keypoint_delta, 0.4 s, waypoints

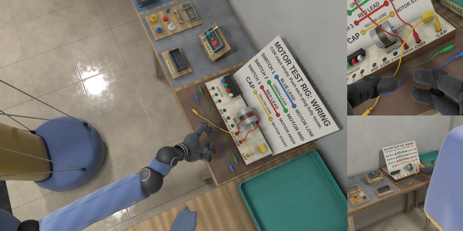R 156 983 193, 68 64 36, 6 45 -89, 20, tips 0 -22 158, 15 20 160, -15 20 160. Base. Camera 1081, 0 96 29, 100 0 0

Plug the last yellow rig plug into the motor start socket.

R501493596452548492417555491t500500500i500501500m500501500 B500500499
